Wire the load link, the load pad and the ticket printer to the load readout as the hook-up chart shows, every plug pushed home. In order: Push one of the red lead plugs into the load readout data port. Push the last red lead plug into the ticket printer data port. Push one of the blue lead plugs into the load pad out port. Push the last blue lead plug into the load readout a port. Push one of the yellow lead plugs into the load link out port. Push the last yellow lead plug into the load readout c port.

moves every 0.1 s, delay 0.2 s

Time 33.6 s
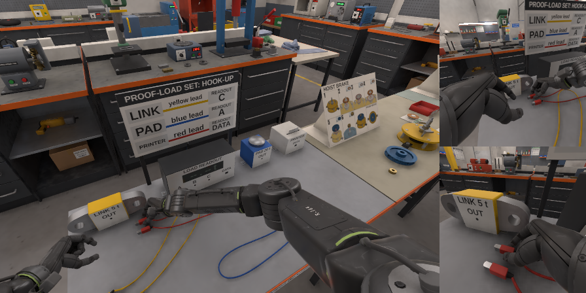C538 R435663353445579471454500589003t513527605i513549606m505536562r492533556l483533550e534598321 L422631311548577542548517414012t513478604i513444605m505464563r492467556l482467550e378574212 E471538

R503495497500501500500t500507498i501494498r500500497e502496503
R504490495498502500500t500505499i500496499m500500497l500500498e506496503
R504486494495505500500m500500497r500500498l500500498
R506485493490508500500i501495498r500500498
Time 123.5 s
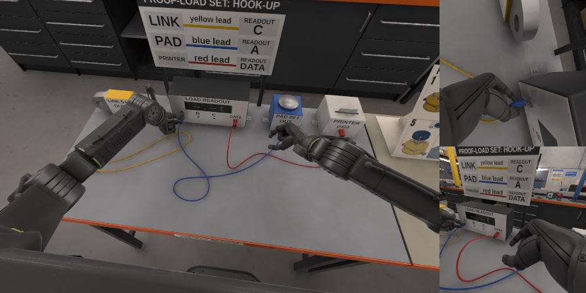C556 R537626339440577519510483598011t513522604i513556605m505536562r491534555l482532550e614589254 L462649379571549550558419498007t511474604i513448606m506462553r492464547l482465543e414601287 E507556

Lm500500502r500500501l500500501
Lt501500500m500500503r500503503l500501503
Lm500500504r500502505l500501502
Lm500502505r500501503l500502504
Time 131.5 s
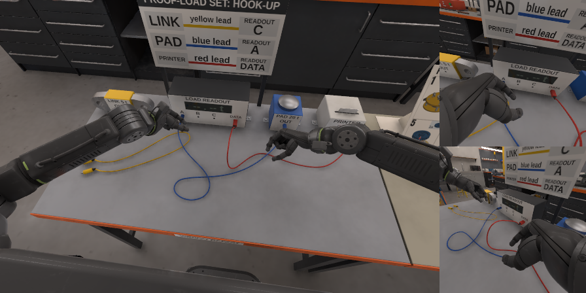C556 R537629331443579476461500592011t513522604i513556605m505536562r491534555l482532550e617574264 L473626353569572509529484406011t512477604i512444605m506464562r492466556l482467550e392589277 E507556

L524497485516519505500
L523497486515519505500
L520499488514517505500
L517500490513515504500
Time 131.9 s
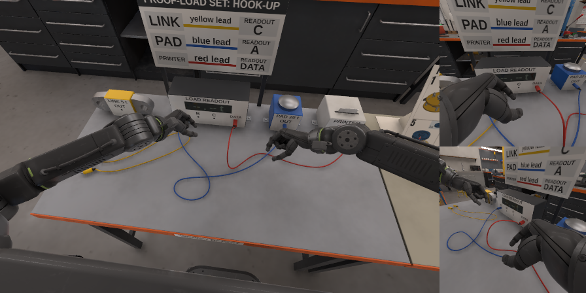C556 R537629331443579476461500592011t513522604i513556605m505536562r491534555l482532550e617574264 L480625348566575507508502400011t512477604i512444605m506464562r492466556l482467550e393590276 E507556

L512501492510512503500
L509502493507508502500
L505502495504505501500
hold
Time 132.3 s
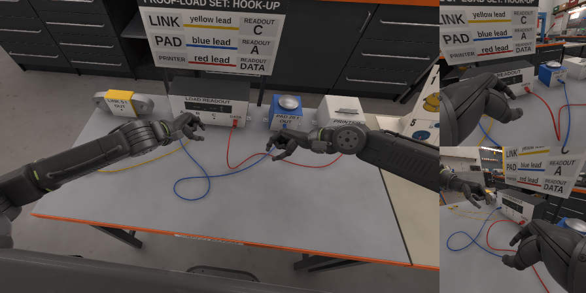C556 R537629331443579476461500592011t513522604i513556605m505536562r491534555l482532550e617574264 L486625345563577507492516402011t512477604i512444605m506464562r492466556l482467550e394591277 E507556

hold
hold
hold
B500504500
B499510500
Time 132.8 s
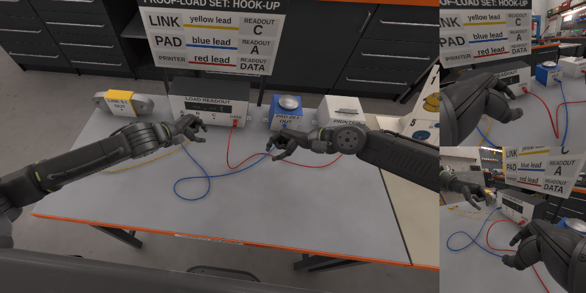C556 R537629331443579476461500592011t513522604i513556605m505536562r491534555l482532550e617574264 L487626344563578507489518402011t512477604i512444605m506464562r492466556l482467550e394592277 E507556

B498518500
B498526500
B498533500
B497540501
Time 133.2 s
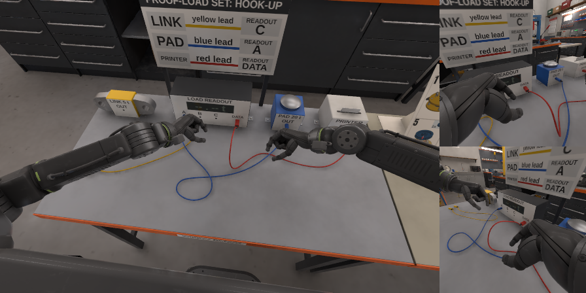C556 R536629331443578476461500592011t513522604i513556605m505536562r491534555l482532550e614574264 L486626344562578507489518402011t512477604i512444605m506464562r492466556l482467550e391591277 E507556

B496546501
B495552500
B495556500
B495561500
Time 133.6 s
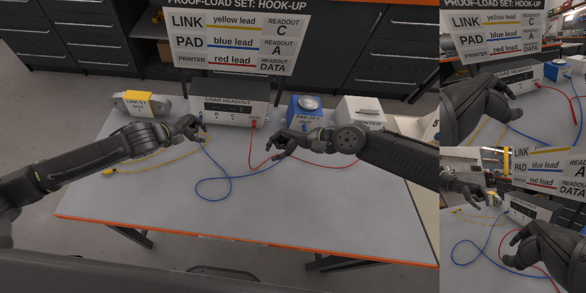C556 R537629331443579476461500592011t513522604i513556605m505536562r491534555l482532550e613574264 L486626344563578507489518402011t512477604i512444605m506464562r492466556l482467550e391591277 E507556

B495565501
B494568501
B494569501
B494571500
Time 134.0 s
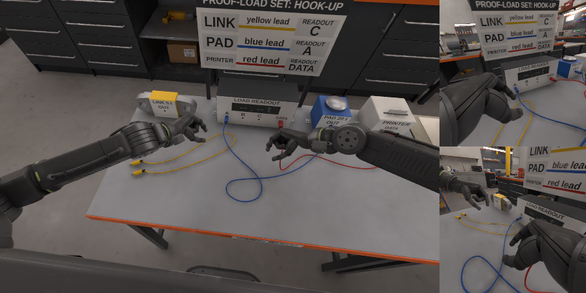C556 R537629331443579476461500592011t513522604i513556605m505536562r491534555l482532550e616574265 L486626344563578507489518402011t512477604i512444605m506464562r492466556l482467550e393592277 E507556

B494571500
B494571500
B494570501
B495568501
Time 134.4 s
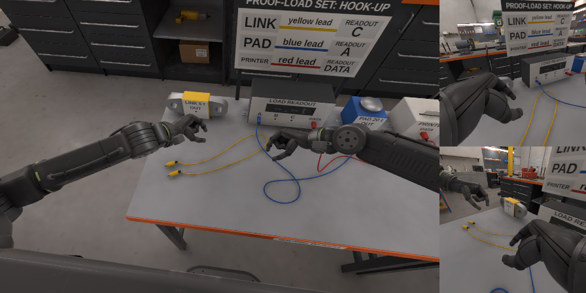C556 R537629331443579476461500592011t513522604i513556605m505536562r491534555l482532550e617574264 L487626344563578507489518402011t512477604i512444605m506464562r492466556l482467550e394592277 E507556

B495564500
B495560500
B495556500
B496551501
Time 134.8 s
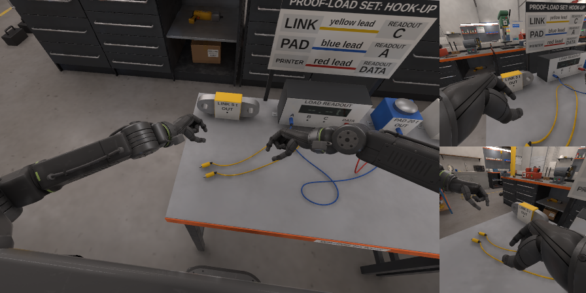C556 R537629331443579476461500592011t513522604i513556605m505536562r491534555l482532550e617574264 L487626344563577507489518402011t512477604i512444605m506464562r492466556l482467550e395591277 E507556

B496545501
B497539500
B497532500
B498525500
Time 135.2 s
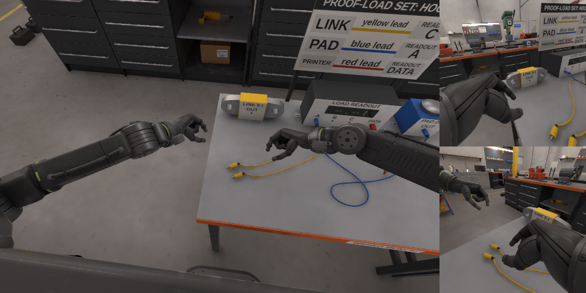C556 R537629331443579476461500592011t513522604i513556605m505536562r491534555l482532550e615574265 L487626344563577507489518402011t512477604i512444605m506464562r492466556l482467550e392591277 E507556

B498517500
B499510500
hold
hold
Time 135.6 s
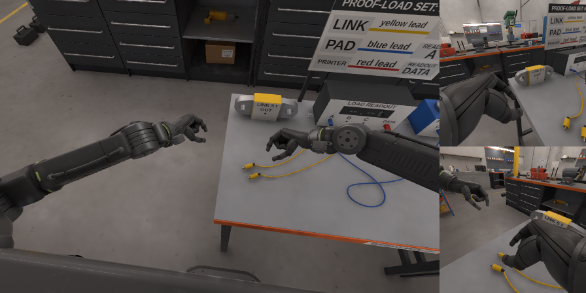C556 R537629331443579476461500592011t513522604i513556605m505536562r491534555l482532550e618574264 L487626344563577507489518402011t512477604i512444605m506464562r492466556l482467550e395592277 E507556

hold
hold
hold
hold
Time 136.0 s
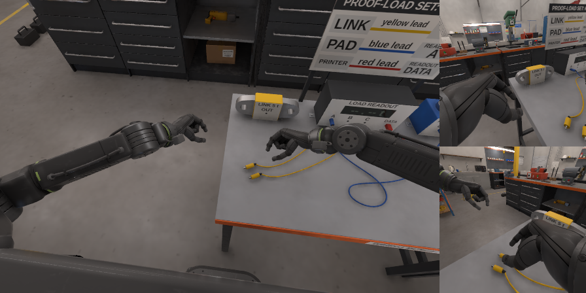C556 R537629331443579476461500592011t513522604i513556605m505536562r491534555l482532550e616574264 L487626344563578507489518402011t512477604i512444605m506464562r492466556l482467550e394591277 E507556

R501509500
R503519501500501500500
R505529501500502500500
R504532501
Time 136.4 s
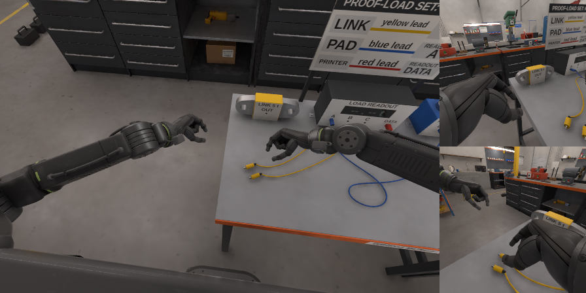C556 R537629331443579476461500592011t513522604i513556605m505536562r491534555l482532550e617574264 L487626344563577507489518402011t512477604i512444605m506464562r492466556l482467550e394591277 E507556

R504530500500502499500
R502523500
R501514499
hold
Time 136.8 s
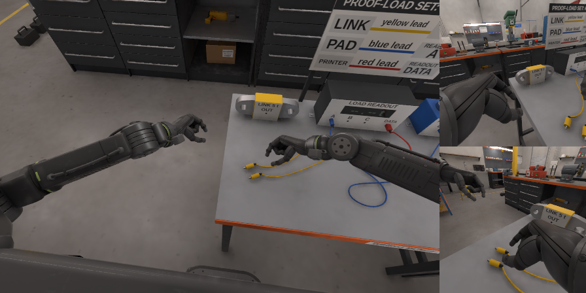C556 R538639331443579476462500593011t513522604i513556605m505536562r491534555l482532550e614579264 L487626344563578507489518402011t512477604i512444605m506464562r492466556l482467550e394591277 E507556

R500502499501501500500
hold
hold
R500499499500500500500
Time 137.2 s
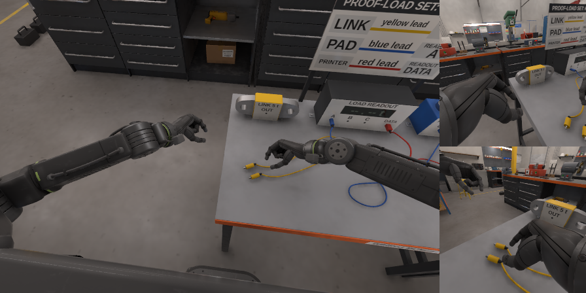C556 R539643331443579477463500593011t513522604i513556605m505536562r491534555l482532550e614581264 L487626344563578507489518402011t512477604i512444605m506464562r492466556l482467550e394591277 E507556

hold
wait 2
R491502503
R482506507
R473511511
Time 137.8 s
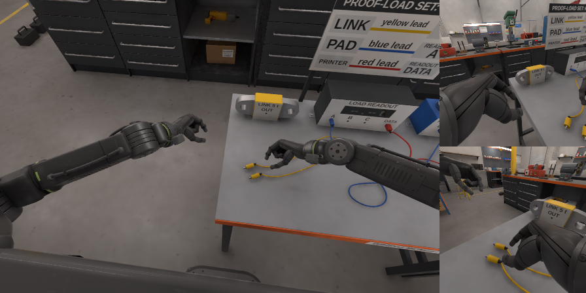C556 R539643331443579477463500593011t513522604i513556605m505536562r491534555l482532550e614581264 L487626344563578507489518402011t512477604i512444605m506464562r492466556l482467550e394591277 E507556

R470516512
R472521510e477513520
R478524507500500500500
R486524504
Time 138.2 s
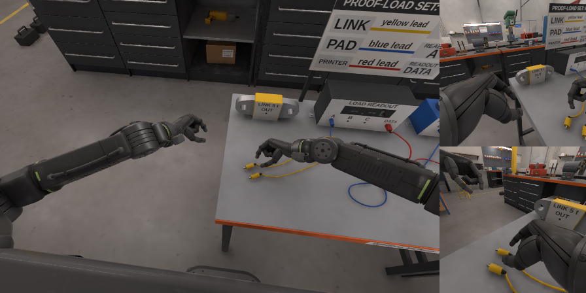C556 R531647335443579477463500593011t513522604i513556605m505536562r491534555l482532550e609584269 L487626344563578507489518402011t512477604i512444605m506464562r492466556l482467550e394591277 E507556

R493522501
R497517500
R498512499
R499507499
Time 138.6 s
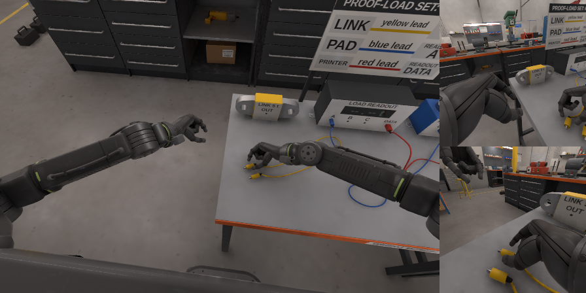C556 R526654336443579477463500593011t513522604i513556605m505536562r491534555l482532550e603589272 L487626344563578507489518402011t512477604i512444605m506464562r492466556l482467550e394592277 E507556

R500503499
hold
hold
hold
